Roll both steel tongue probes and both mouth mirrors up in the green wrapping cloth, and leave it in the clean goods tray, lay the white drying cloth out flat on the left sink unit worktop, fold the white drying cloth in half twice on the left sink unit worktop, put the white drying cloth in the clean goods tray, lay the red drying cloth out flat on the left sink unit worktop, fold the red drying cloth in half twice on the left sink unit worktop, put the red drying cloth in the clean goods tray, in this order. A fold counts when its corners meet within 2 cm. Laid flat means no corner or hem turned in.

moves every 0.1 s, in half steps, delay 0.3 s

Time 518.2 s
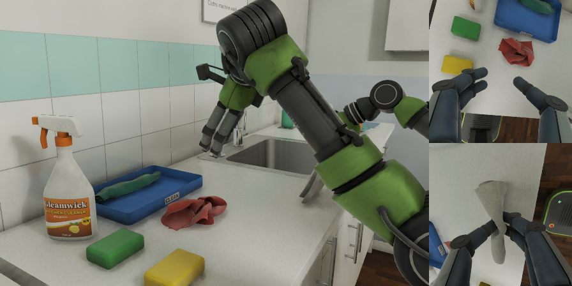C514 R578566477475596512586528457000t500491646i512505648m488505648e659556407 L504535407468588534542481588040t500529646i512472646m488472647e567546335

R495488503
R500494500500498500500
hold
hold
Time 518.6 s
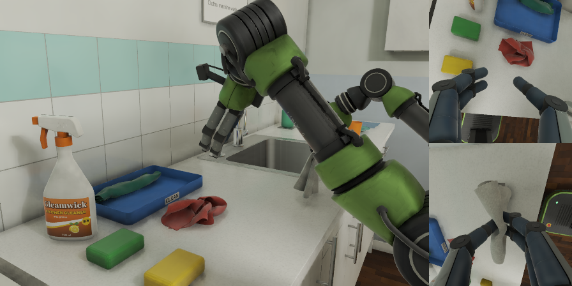C514 R575561479477597511587526458000t500491646i512505648m488505648e655555411 L504535407468588534542481588040t500529646i512472646m488472647e567546335

hold
hold
hold
hold
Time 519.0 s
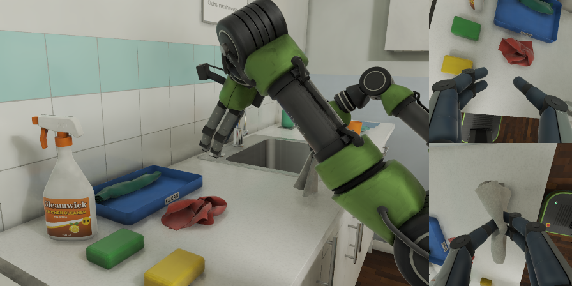C514 R574561479477597511588526459000t500491646i512505648m488505648e655555412 L504535407468588534542481588040t500529646i512472646m488472647e567546335

hold
hold
R493488502502494501500 L506496499
R484476508503484502500 L510492500500504503500
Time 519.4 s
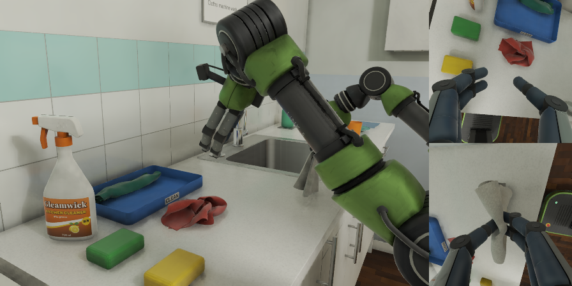C514 R574561479477597511588526459000t500491646i512505648m488505648e655555412 L504535407468588534542481588040t500529646i512472646m488472647e567546335

R470458515506474502500 L517486501502506504500
R461444520506464502500 L523482503502508504500
R453434524508458503500 L525480504501508506500
R447432525506454505500 L526480505501508506500
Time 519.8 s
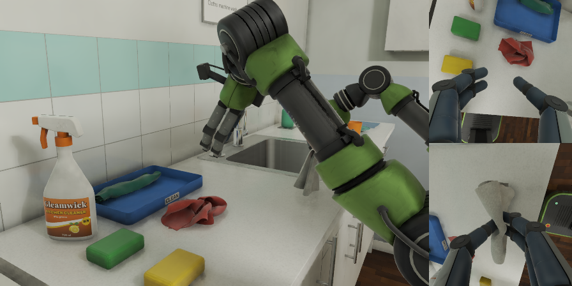C514 R573559480476596511589527464000t500491646i512505648m488505648e652555415 L504535407468588535543481588040t500529646i512472646m488472647e567547335

R439436523506454505500 L528478504501510506500
R429442523508454503500 L528478504502510507500
R414450521506454502500 L528478504502510507500
R403456520507454501500 L528478504503510505500
